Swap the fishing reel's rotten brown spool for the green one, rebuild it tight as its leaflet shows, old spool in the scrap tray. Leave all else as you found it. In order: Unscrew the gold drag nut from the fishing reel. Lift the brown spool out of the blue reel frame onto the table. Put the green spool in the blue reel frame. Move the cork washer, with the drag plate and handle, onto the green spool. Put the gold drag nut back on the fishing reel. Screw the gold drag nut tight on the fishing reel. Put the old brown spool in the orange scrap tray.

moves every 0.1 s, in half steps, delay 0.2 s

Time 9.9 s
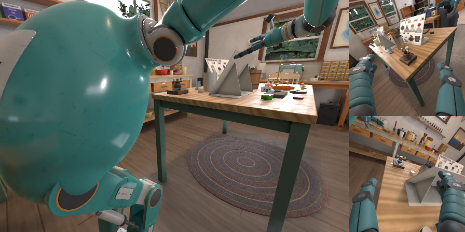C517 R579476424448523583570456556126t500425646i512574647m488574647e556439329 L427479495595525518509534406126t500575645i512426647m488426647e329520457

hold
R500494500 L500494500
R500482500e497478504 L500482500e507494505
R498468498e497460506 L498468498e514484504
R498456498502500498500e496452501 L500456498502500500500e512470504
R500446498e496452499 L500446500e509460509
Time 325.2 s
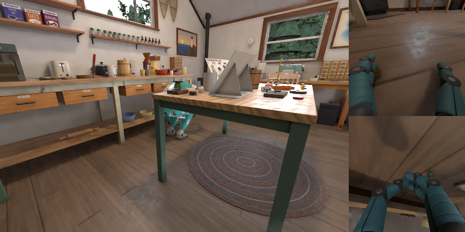C517 R582692866449584518486512402000t500496644i512503646m488503646e618619786 L522728860578535551552507415126t500575646i512426647m488426647e465638809

Lm500502500
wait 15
Lm500502500
hold
hold
hold
hold
hold
Lm500502501
hold
L498490500
L498474500t500498500i500503500m500505501
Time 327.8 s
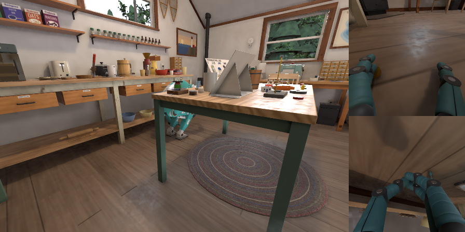C517 R582692866449584518486512402000t500496644i512503646m488503646e618619786 L523728861578535551552507415126t500575646i512426647m488426646e465638809

L500460500t500495500i500505500m500505500
L500456502t500493500i500507500m500506500
L497458504t500489500i500511500m500510500
L497460504500500500500t500490500i500511500m500506500
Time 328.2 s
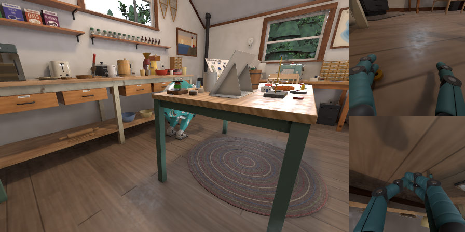C517 R582692866449584518486512402000t500496644i512503646m488503646e618619786 L522722861578536551552506415124t500572646i512430647m488431647e458634804

L497460506t500491500i500511500m500511500
L497460506t500494500i500511500m500511500
L497460506t500494500i500511500m500511500
L497462506t500494500i500511500m500511500
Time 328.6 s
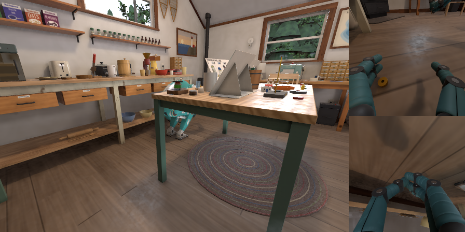C517 R582692866449584518486512402000t500496644i512503646m488503646e618619786 L522714862578536551552506415103t500561646i512441647m488440647e452631801

L497464506t500493500i500511500m500511500
L497466504t500493499i500512500m500511500
L497472504t500492500i500512500m500511500
L499478504t500492500i500512500m500512500
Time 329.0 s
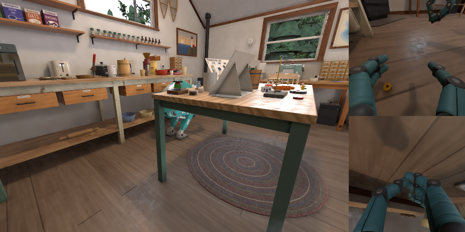C517 R582692866449584518486512402000t500496644i512503646m488503646e618619786 L522706863579536550552506415083t500554646i512454647m488453647e446627799

L498488502t500491500i500505500m500505500
L500496500t500491500i500505500m500505500
Lt500491500m500504500
Lt500500499m500502499
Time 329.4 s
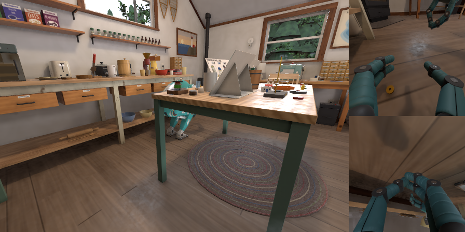C517 R582692866449584518486512402000t500496644i512503646m488503646e618619786 L521701864579536550552506415061t500545646i512467647m488465647e443625798

Lt500496499i500505499m500506499
Lt500495500i500501500m500501500
Lt500495500
Lt500495500i500498500
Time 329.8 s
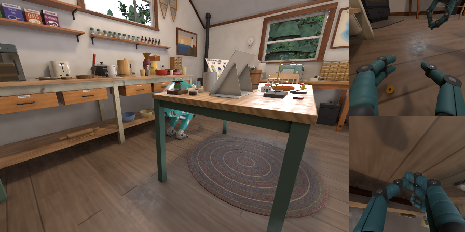C517 R582692866449584518486512402000t500496644i512503646m488503646e618619786 L521701864579536550552506415051t500538645i512470647m488470646e443625798

Lt500498500
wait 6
L500502502
L498504510499496504500
L497508520499492508500
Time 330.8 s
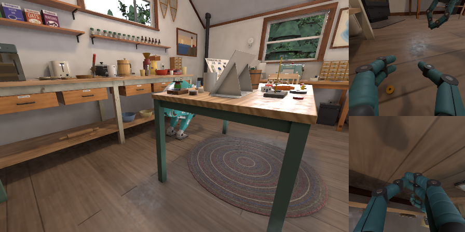C517 R582692866449584518486512402000t500496644i512503646m488503646e618619786 L521701864579536550552506415046t500532645i512469647m488469647e443625798

L498514528496490510500
L496520538496488514500
L493524545495486517500
L490526549493482519500
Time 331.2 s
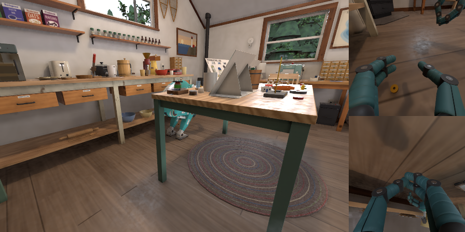C517 R582692866449584518486512402000t500496644i512503646m488503646e618619786 L521704869573541554556508418046t500532646i512469647m488469647e444626799

L488528551490480523500
L486530548486480524500
L485532546484480526500e519516523
L484530540481480527500e523518522
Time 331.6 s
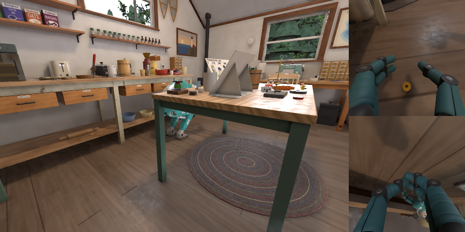C517 R582692866449584518486512402000t500496644i512503646m488503646e618619786 L518710879558555560565512425046t500532646i512469647m488469647e448629802

L485528532478480527500e523516524
L484526524476482526500e525516524
L487522516472484526500e524516526
L489518506470488526500e526516526
